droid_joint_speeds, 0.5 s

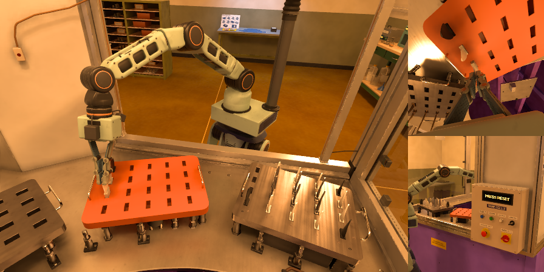R joints 13 50 17 57 -2 59 -36, 741 -10 164, 26 17 -95, -54 84 0, 4. Torso joints 421. Base. Camera 946 520 637, -66 -52 -54, -63 77 3

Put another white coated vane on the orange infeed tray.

[0.00, 0.02, 0.00, 0.03, 0.00, -0.05, 0.00, 1.00, 0.000, 0.000, 0.000, 0.000]
